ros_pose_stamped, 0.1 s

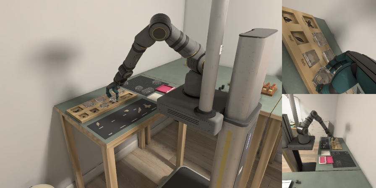R 490 202 63, 5 -12 -99, 97 23 2, 37, tips 13 13 104, 18 63 105, 3 64 105. Base. Camera -347 839 584, 62 -65 -44, -73 -68 -2
pose: {position: {x: 0.4904, y: 0.2024, z: 0.0630}, orientation: {x: 0.617, y: 0.784, z: -0.035, w: 0.057}}
gripper: {position: 0.0374}
thumb: {thumb_x: 0.0127, thumb_y: 0.0135, thumb_z: 0.1043}
index: {index_x: 0.0180, index_y: 0.0632, index_z: 0.1053}
middle: {middle_x: 0.0032, middle_y: 0.0638, middle_z: 0.1051}
base: {forward: 0.0000, left: 0.0000, turn_left: 0.000}

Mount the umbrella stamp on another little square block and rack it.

pose: {position: {x: 0.5173, y: 0.1885, z: 0.0482}, orientation: {x: 0.705, y: 0.706, z: -0.040, w: 0.057}}
gripper: {position: 0.0224}
thumb: {thumb_x: 0.0137, thumb_y: 0.0255, thumb_z: 0.1023}
index: {index_x: 0.0175, index_y: 0.0557, index_z: 0.1035}
middle: {middle_x: 0.0033, middle_y: 0.0593, middle_z: 0.1041}
base: {forward: -0.0002, left: 0.0000, turn_left: 0.000}
